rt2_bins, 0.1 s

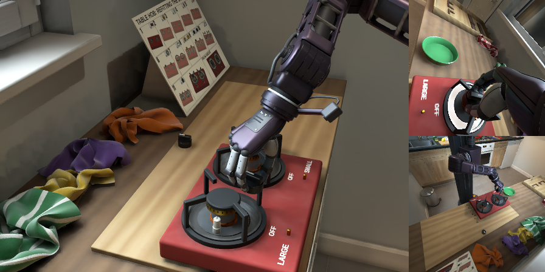R 477 -93 153, 1 0 -100, 86 51 0, 26, tips 13 19 104, 20 59 105, 5 57 105, -9 36 47, -19 35 43. Base. Camera 559 531 586, 0 -87 -49, -100 0 0

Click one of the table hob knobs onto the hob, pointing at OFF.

0 119 131 122 128 128 141 220 128 128 128 128 128 128 128 129 128 128 128 128 128 128 128 128 128 128
